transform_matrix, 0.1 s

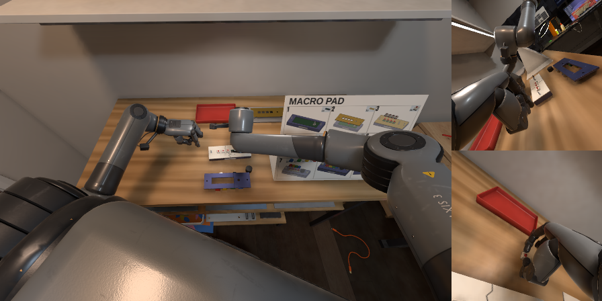R 573 170 22, 2 1 -100, 95 30 3, 3, tips 17 31 108, 25 56 110, 6 45 63, -14 43 57. L 447 280 50, 19 -36 -91, -43 81 -41, 0, tips 23 -44 81, 24 -48 124, 6 -44 75, -13 -41 67. Head 22 56. Camera 116 27 595, 52 21 -83, 37 -93 0
right matrix: -0.299 0.954 0.025 0.573 0.954 0.299 0.010 0.170 0.002 0.026 -1.000 0.022; gripper: 0.003; thumb: 0.017 0.031 0.108; index: 0.025 0.056 0.110; middle: 0.006 0.045 0.063; ring: -0.014 0.043 0.057
left matrix: -0.882 -0.431 0.191 0.447 -0.471 0.806 -0.359 0.280 0.000 -0.407 -0.914 0.050; gripper: 0.000; thumb: 0.023 -0.044 0.081; index: 0.024 -0.048 0.124; middle: 0.006 -0.044 0.075; ring: -0.013 -0.041 0.067
head: 0.382 0.978

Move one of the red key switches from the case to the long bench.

right matrix: -0.298 0.954 0.028 0.577 0.954 0.298 0.012 0.171 0.003 0.030 -1.000 0.011; gripper: 0.000; thumb: 0.018 0.037 0.105; index: 0.024 0.049 0.106; ring: -0.013 0.043 0.057
left matrix: -0.882 -0.430 0.192 0.447 -0.471 0.806 -0.359 0.280 0.000 -0.407 -0.914 0.051; index: 0.024 -0.047 0.124
